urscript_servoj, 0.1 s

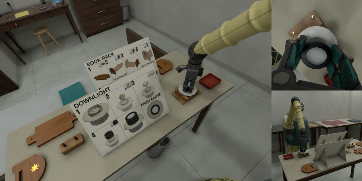R joints 156 -7 -7 117 14 -41 136, 647 -237 79, 0 0 -100, 50 -87 0, 57. Torso joints 405. Camera 385 289 680, 56 -35 -75, -62 -78 -11
servoj([2.7220, -0.1197, -0.1175, 2.0335, 0.2401, -0.7160, 2.3755])
rq_move(125)
set_torso([0.405])

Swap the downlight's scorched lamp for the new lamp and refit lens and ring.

servoj([2.7339, -0.0292, -0.0507, 2.0340, 0.0709, -0.7039, 2.0924])
rq_move(147)
